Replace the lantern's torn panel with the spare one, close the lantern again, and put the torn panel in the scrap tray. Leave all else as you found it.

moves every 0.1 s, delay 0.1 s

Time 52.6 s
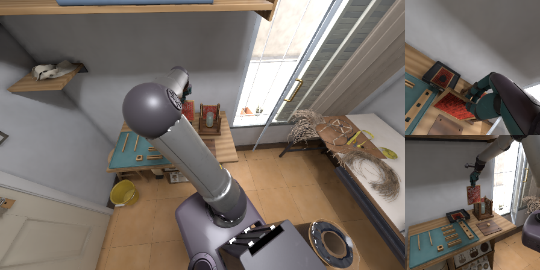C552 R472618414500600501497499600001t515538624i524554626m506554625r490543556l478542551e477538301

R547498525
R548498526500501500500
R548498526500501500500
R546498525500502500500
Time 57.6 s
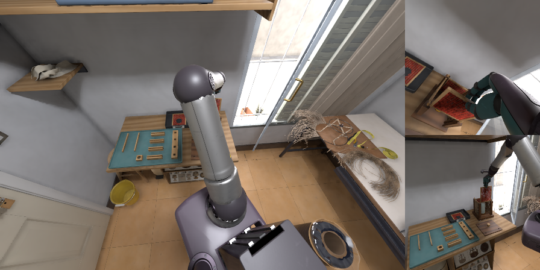C552 R514632436502600506502494600001t516538624i524554626m507555625r490543556l478542551e494544328

hold
hold
R501499499
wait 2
R501500499
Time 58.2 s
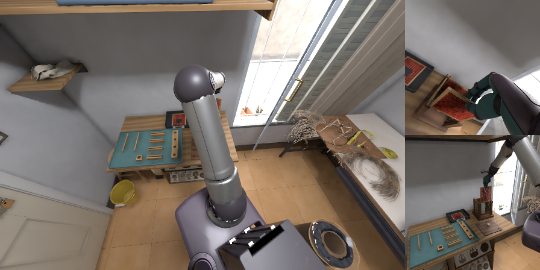C552 R516637431502600506502494600001t516538624i524554626m507555625r490543556l478542551e496549324

hold
R501501499
hold
R501501499
R500501499
R500502499
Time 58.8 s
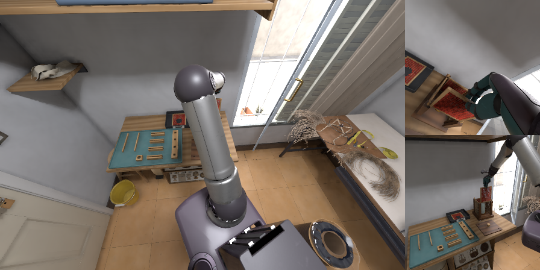C552 R516638431502600506503494600001t516538624i524554626m507555625r490543556l478542551e497549324

hold
R501502499
R501502499
R501503499
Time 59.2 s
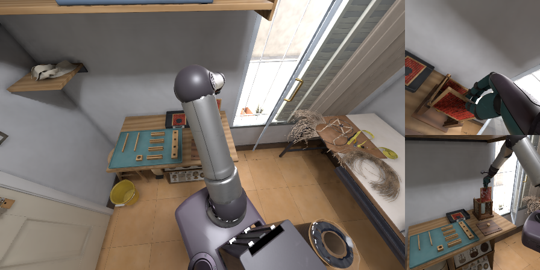C552 R516638431502600506503494600001t516538624i524554626m507555625r490543556l478542551e497549324

R501504499
R501505499
R501506499
R500505499
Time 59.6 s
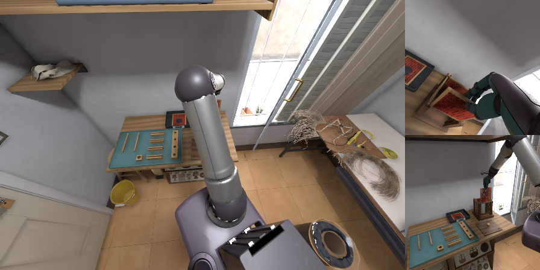C552 R516640431502600506502494600001t516538624i524554626m507555625r490543556l478542551e497549325

R500503499
hold
hold
hold
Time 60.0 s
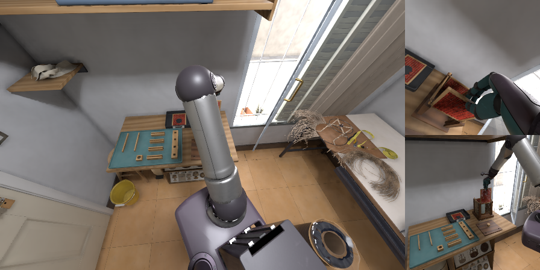C552 R516642431502600506503494600001t516538624i524554626m507555625r490543556l478542551e497550326

R501501499
R501503499
R501505499
R500506499
R500506499
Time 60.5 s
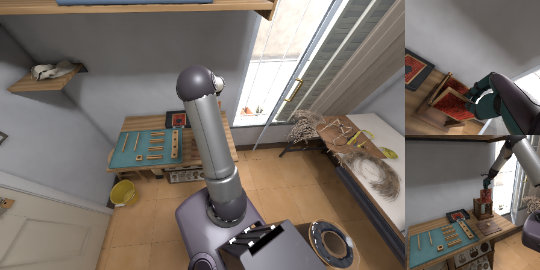C552 R516643431502600506503494600001t516538624i524554626m507555625r490543556l478542551e497550326

R501506499
R501506499
R501507499
R501508499
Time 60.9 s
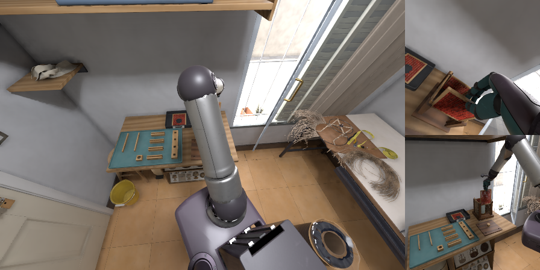C552 R516645431502600506503494600001t516538624i524554626m507555625r490543556l478542551e498550327

R501507499
R501507499
R500506499
R500506498
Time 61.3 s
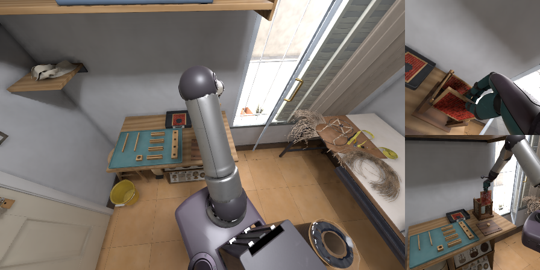C552 R517648431502600506502494600001t516538624i524554626m507555625r490543556l478542551e499551328

R500506498
R501506499
R501506499
R501506499
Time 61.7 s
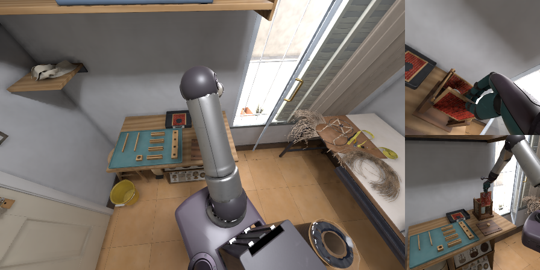C552 R516651431502600506503494600001t516538624i524554626m507555625r490543556l478542551e499552329

R500507499
R501507499
R501507499
R501506499
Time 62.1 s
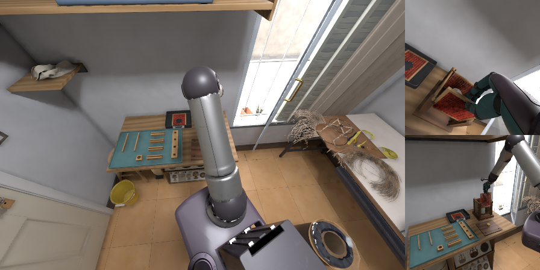C552 R516653431502600506502494600001t516538624i524554626m507555625r490543556l478542551e500552330

R500506498
R500506499
R500506499
R501506499
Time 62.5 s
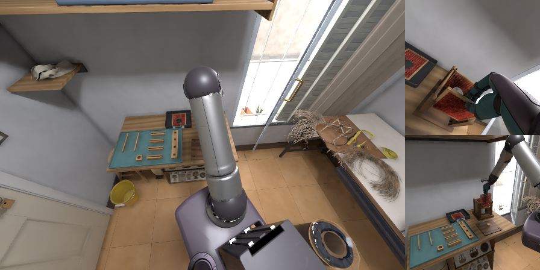C552 R516656431502600506503494600001t516538624i524554626m507555625r490543556l478542551e501553331

R501506499
R502506499
R501506499
R500506499
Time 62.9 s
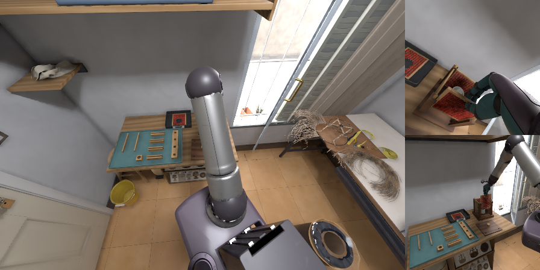C552 R517658431502600506503494600001t516538624i524554626m507555625r490543556l478542551e502553333

R500507499
R500507499t502517493i498491496m499492496
R500507499
R500506499
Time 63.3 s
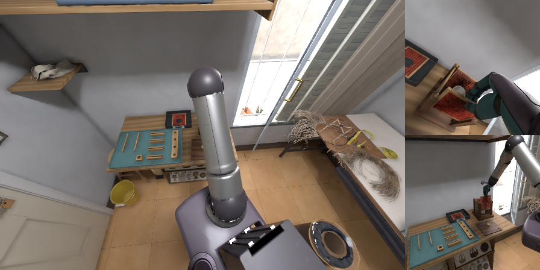C552 R516661431502600506503494600001t516538624i524554626m507555625r490543556l478542551e504554334

R501506499
R501506499
R501506499
R500506499
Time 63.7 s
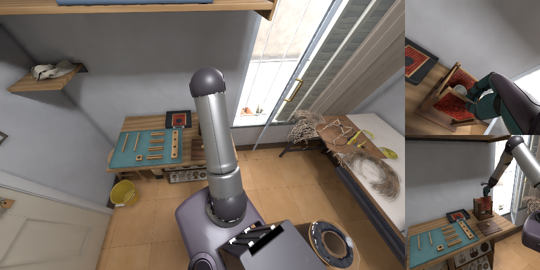C552 R516663431502600506503494600001t516538624i524554625m507555625r490543556l478542551e505555335

R500506499
R500506499
R501506499
R501507499
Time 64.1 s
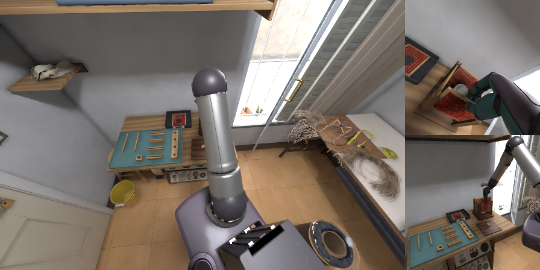C552 R516665431502600506502494600001t516538624i524554625m507554625r490543556l478542551e506556336

R500507499
R500507499
R501506499
R501506499
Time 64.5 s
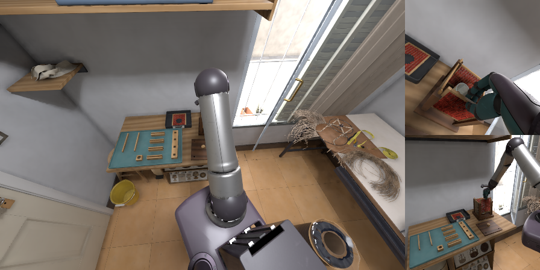C552 R516668431502600506502494600001t516538624i524554625m507554625r490543556l478542551e508557337

R501506499
R500506499
R500506499
R501506498
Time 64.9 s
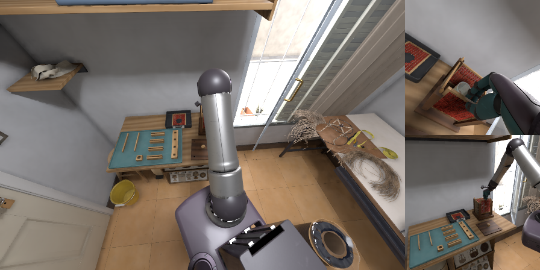C552 R516671431502600506503494600001t516538624i524554625m507554625r490543556l478542551e510558339

R500507498
R500507499
R500506499
R500506499
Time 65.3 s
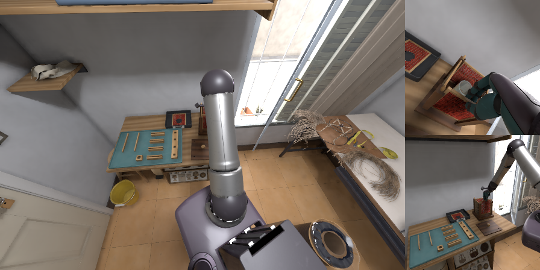C552 R516673431502600506503494600001t516538624i524554625m507554625r490543556l478542551e512559340

R500506499
R500506499
R501506499
R501506499
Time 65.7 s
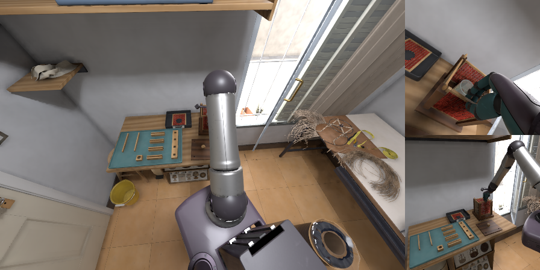C552 R516675431502600506503494600001t516538624i524554625m507554625r490543556l478542551e514560341

R500507499
R500506499
R501504499
R501503499
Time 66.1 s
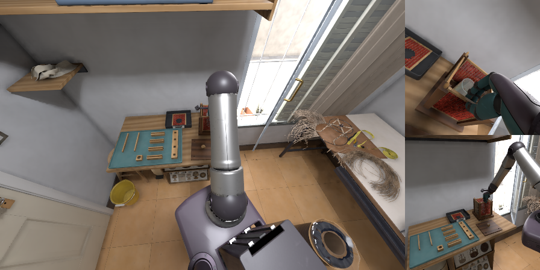C552 R516678431502600506503494600001t516538624i524554625m507554625r490543556l478542551e517561343

R500502499
R500502499
R500502499
hold
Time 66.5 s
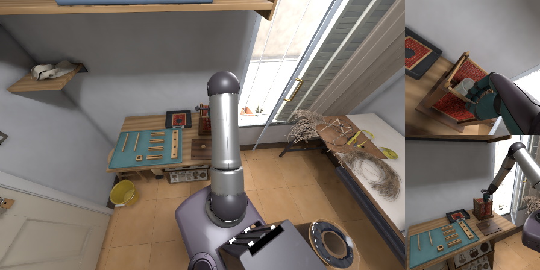C552 R516679431502600506503494600001t516538624i524554625m507554625r490543556l478542551e517562343

R500501499
R500501499
hold
R501501499
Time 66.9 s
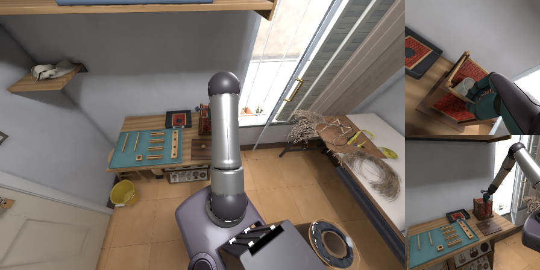C552 R516680431502600506502494600001t516538624i524554625m507554625r490543556l478542551e518562343

R501501499
R501502499
hold
R500499499
R501499499
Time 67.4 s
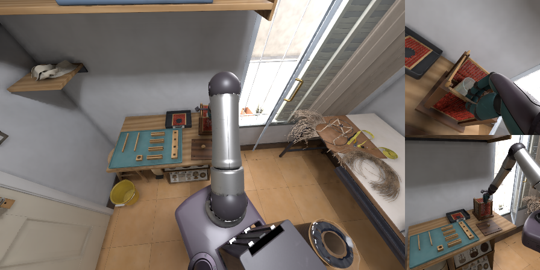C552 R513675437502600506502494600001t516538624i524554625m507554625r490543556l478542551e516558349

hold
hold
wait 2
Rt503516494i497492497
Rt501508498i499496499m499496499
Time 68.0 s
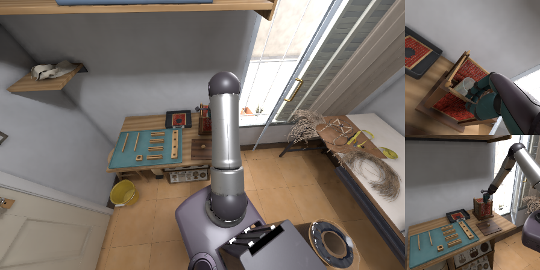C552 R516680432502600506502494600001t516538624i524554625m507554625r490543556l478542551e518562344

Rt500499500i501500500m500501500
Rt500498500i501502500m500502500
Rt500496500i500504500m500504500
Rt500489500i500512500m500513500r500499502l500499502
Rt500476500i499524500m500522500r500497504l500499503
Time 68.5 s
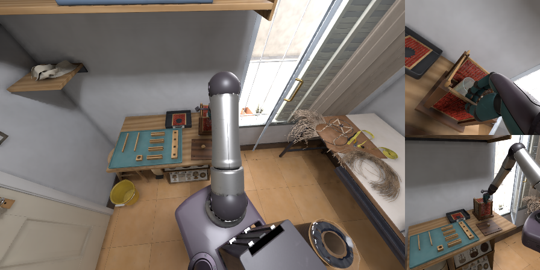C552 R517680432502600506503494600011t515533624i525559626m506560626r490543556l478542551e518562344

Rt500481500i500520500r500497505l501498506
Ri499513500m500512500r500499506l500499504
Rr500500504
Rr500501503l500500502
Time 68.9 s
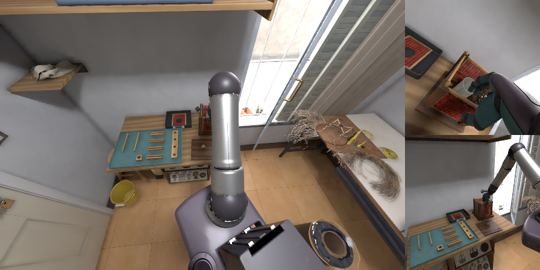C552 R516680432502600506503494600049t515515624i524579626m506579626r490540562l478540556e518562344

Rr500500502
Rr500500502
Rl500500501
Rl500500501
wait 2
R500495498l501499501
R500489498
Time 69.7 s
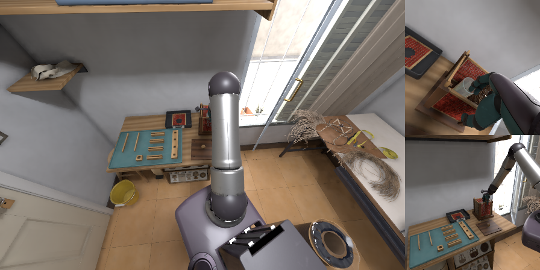C552 R516680432502600506503494600050t515514624i524579626m506579626r490541566l478540559e518562344

R500480498
R499474497
R497468493
R494467486
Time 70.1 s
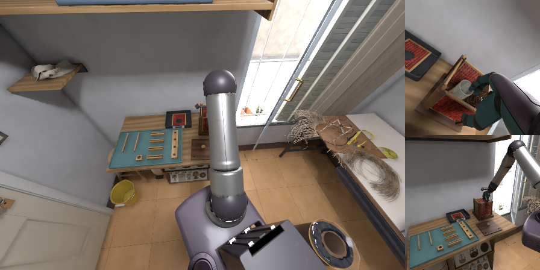C552 R516673431502600506502494600050t515514624i524579626m506579626r490540566l479539559e514559341

R489474474498500500500
R485485463497499501500
R481496455496499501500
R482503454497499501500
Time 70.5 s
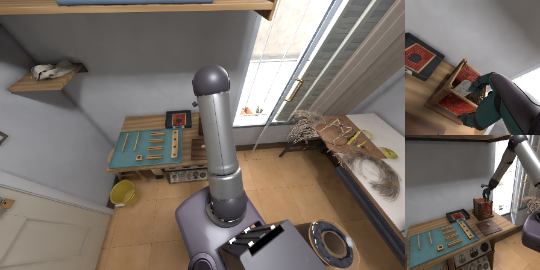C552 R512665422501600504502496600050t515514624i524579626m506579626r490540566l479539559e507552332

R483513456497499501500
R486523459497499500500
R491533465
R494540470
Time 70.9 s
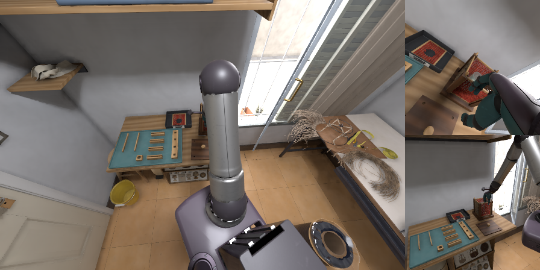C552 R504665412501600501500499600050t515514624i524579626m506579626r490540566l479539559e510542332

R496543474e546522527
R496544475
R495544476
R495544477
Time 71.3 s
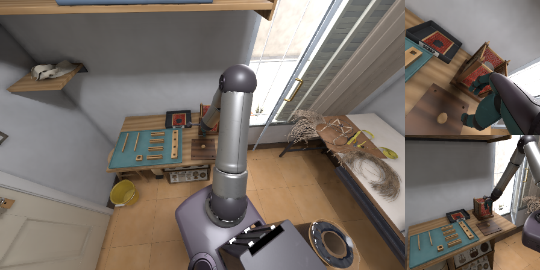C552 R502682402501600500500500600050t515514624i524579626m506579626r490540566l479539559e526551343

R496546481
R497547484
R499547490
R499544494
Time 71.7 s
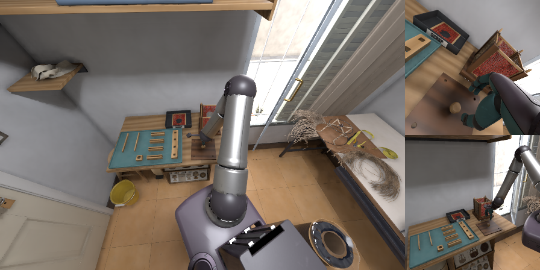C552 R500697397501600500500500600050t515514624i524579626m506579626r490540566l479539559e530561351

R500538497
R501532498e509534516
R501525498
R501519499
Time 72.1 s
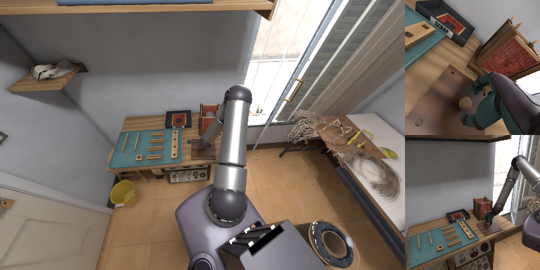C552 R503715391501600500501500600050t515514624i524579626m506579626r490540566l479539559e534579353

R500511499
hold
hold
hold
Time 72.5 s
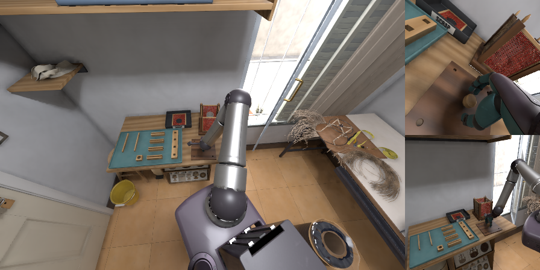C552 R503719391501600500501500600050t515514624i524579626m506579626r490540566l479539559e536585355

R501499500t500505500i500494500m500494500
R501500500
Rt500505500i500494500m500494500
R501500500t500504500i500493500m500494500
Rt500504500i500493500m500494500
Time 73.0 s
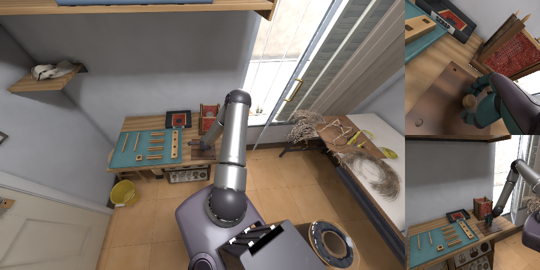C552 R503719391501600500501500600039t515519624i524573626m506573626r490540566l479539559e536585355

Rt500504500i500493500m500494500
R500499499t499504500i500493500m500494500
Rt499504500i500498499m500494500
Rt500505500m500494500
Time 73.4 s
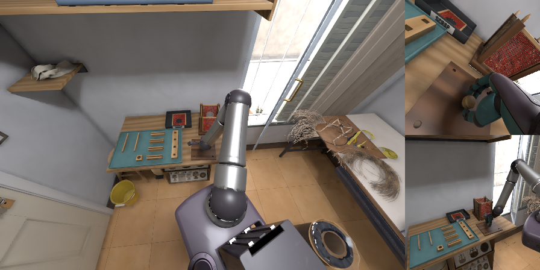C552 R503719391501600500501500600027t515523624i524566626m506565626r490540566l479539559e536585355

Rt500501500m500497499
Rt501510497i499491498m500495497r500500499l500500499
Rt502519494i498487497m499491495r500500497l500500497
Rt502518495i498489498l501500497
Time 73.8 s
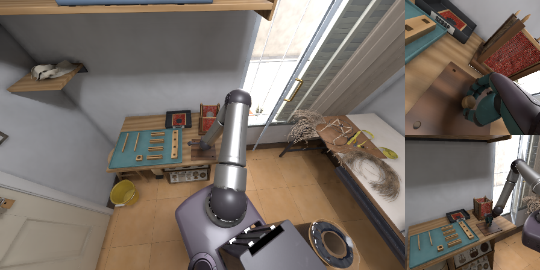C552 R503719391501600500501500600024t515525624i524564625m506563625r490540565l479539559e536585355

Rt502520494i498489497m499491496r500500497
Rr500500497l501501497
Rt502521494i498488496
Rr500500497
Rt502522494r500500497l500500498
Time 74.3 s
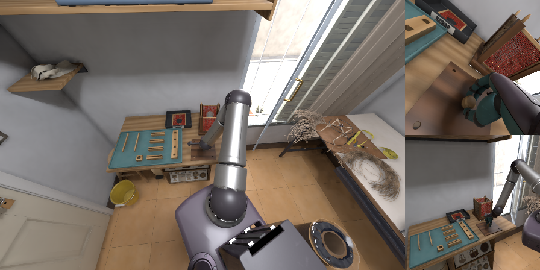C552 R503719391501600500501500600022t515526624i524563625m505562625r490540561l479540554e536585355

Rl500500498
Rt503523493i498487496m500491497r500501497
R500495499l500501499
R500490500t503524492m500490496l500501499
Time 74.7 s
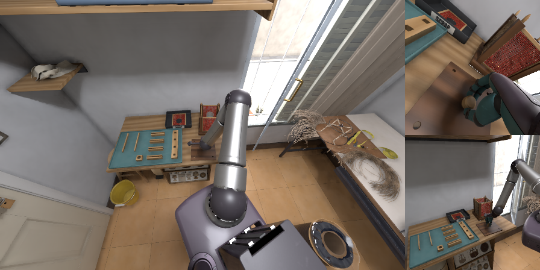C552 R503719391501600500501500600022t514526624i524563625m505562625r491541557l479540552e536585355

R500483500i498486495r499501499
R500478500t503526491i498485495m500489495l500501499
R500471499t503527491i498484495r499501499
R500466499r500502499
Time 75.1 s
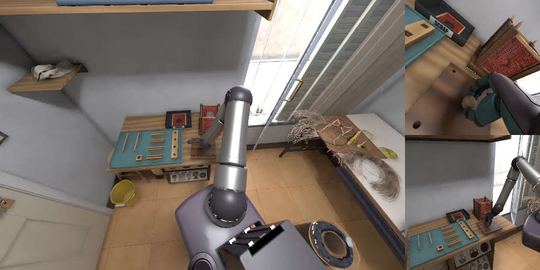C552 R503714391501600500501500600022t515526624i524564626m505562625r490542556l478541551e535581353

R501459500i497484494
R500455499
R500452499
R500451498500500501500e491458468
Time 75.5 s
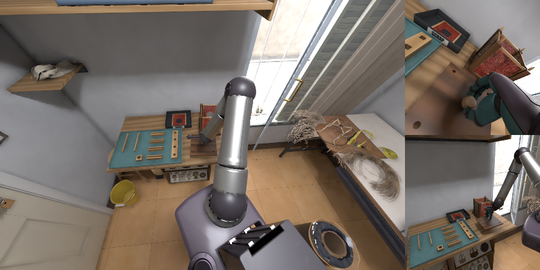C552 R503700391501600500501500600022t515526624i524563626m505562625r490543556l478542551e533568347

R500451498
R501451499
R500452500500501500500
R501452501
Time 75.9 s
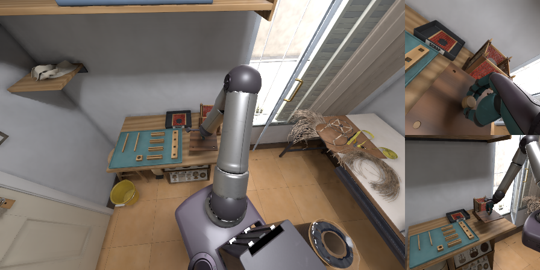C552 R500679396500600500500500600022t515526624i524563626m505562625r490543556l478542551e527549340

R500452500
R501453500
R501461500e470480463
R501472502499500500500
